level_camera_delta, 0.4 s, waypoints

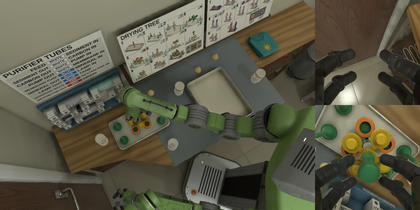R -117 1171 354, 0 100 0, -40 0 -91, 33, tips 19 -24 147, 18 25 146, -18 25 146, -18 -25 146. L -196 1214 -79, -64 77 -7, -11 0 99, 32, tips 18 24 147, 18 -24 147, -18 -24 146, -18 24 146. Base. Camera 1397, 0 95 33, 100 1 0

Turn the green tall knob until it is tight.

R502500501500398500501t500500500i500501500m500500500r500500500 L500500500500500500501t500500500i500500500m500500500r500500500 B500500500
